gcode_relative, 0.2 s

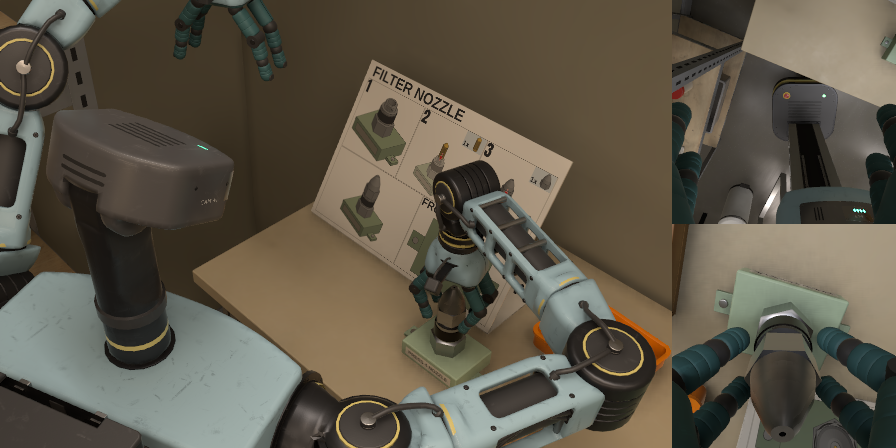R 483 -198 106, 0 0 -100, 9 100 0, 41, tips 19 -29 131, 19 28 131, -19 29 131, -19 -29 131. L 474 142 448, 0 0 -100, 0 -100 0, 112, tips 19 66 131, 19 -66 131, -19 -66 131, -19 66 131. Base. Camera -373 -413 992, 70 33 -64, 43 -90 0

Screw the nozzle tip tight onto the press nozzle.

T1 G91 G1 X0.9 Y0.4 Z0.0 A0.2 B-0.4 C23.3 S40.1
